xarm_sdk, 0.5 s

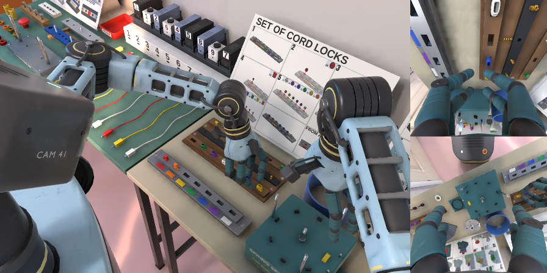R 472 56 249, 0 0 -100, 0 100 0, 112, tips 19 -66 131, 19 66 131, -19 66 131, -19 -66 131. L 461 263 60, 12 -32 -94, 93 37 -1, 15, tips 18 16 131, 19 -15 131, -19 -16 131, -19 16 131. Base. Camera 158 -196 791, 26 63 -73, 92 -40 -2
right.set_servo_cartesian([471.5, 55.5, 248.7, -179.9, 0.0, 180.0])
right.set_gripper_position(850)
right.move_thumb(18.6, -65.8, 131.2)
right.move_index(18.6, 65.7, 131.2)
right.move_middle(-18.6, 65.7, 131.2)
right.move_ring(-18.6, -65.7, 131.2)
left.set_servo_cartesian([461.3, 262.8, 60.5, -179.3, 19.8, 112.1])
left.set_gripper_position(114)
left.move_thumb(18.4, 15.7, 130.9)
left.move_index(18.6, -15.5, 131.4)
left.move_middle(-18.6, -15.6, 130.9)
left.move_ring(-18.6, 15.6, 130.7)
base.move(0.0, 0.0, 0.0)

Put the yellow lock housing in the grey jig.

right.set_servo_cartesian([471.3, 55.7, 248.7, -179.9, -0.1, 180.0])
left.set_servo_cartesian([491.8, 235.6, 52.3, -179.9, 19.9, 112.0])
left.move_thumb(18.7, 15.5, 131.0)
left.move_index(18.6, -15.6, 131.3)
left.move_middle(-18.6, -15.2, 131.1)
left.move_ring(-18.6, 15.4, 130.9)
base.move(-0.1, 0.0, 0.0)
